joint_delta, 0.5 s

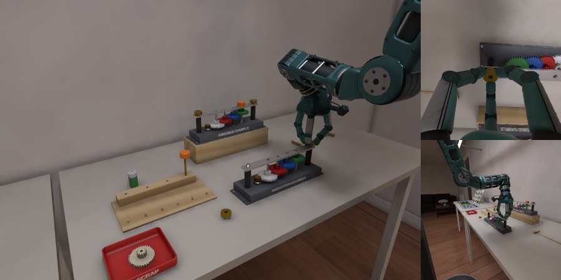R joints -1 10 86 -39 -111 -75, 412 -58 906, 0 0 -100, 39 92 -1, 20, tips 0 -19 152, 16 9 151, -15 9 151. Torso joints 836. Base. Camera -151 546 1257, 83 -39 -40, -44 -90 -3

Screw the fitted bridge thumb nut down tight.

R500501501502500497507t500496500i503502500m497502500 B500500500
